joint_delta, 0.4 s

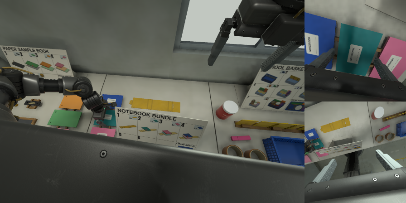R joints 133 27 -84 128 -84 45 -164, 355 -154 573, 0 0 -100, 0 -100 0, 110. L joints 56 51 -100 107 -58 -30 54, 358 339 43, 0 0 -100, -100 -9 0, 110. Torso joints 866. Base. Head 9 62. Camera 114 10 783, 46 7 -88, 15 -99 0

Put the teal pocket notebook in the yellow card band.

R500500500500500500501500 L490500499493512496489500 B500500500
